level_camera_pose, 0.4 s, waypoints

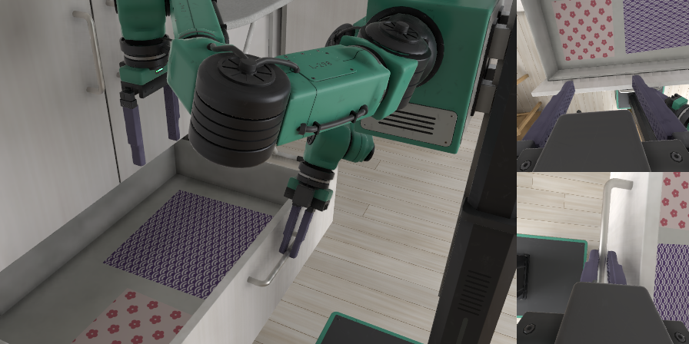R 63 672 784, -30 89 -35, -88 -11 47, 11. L -159 404 723, 0 100 0, 46 0 89, 80. Camera 1369, 0 53 85, 100 0 0
R516668446470589465412489547011 L460601431500600500546500589080

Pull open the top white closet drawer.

R529669439478588458411500546000
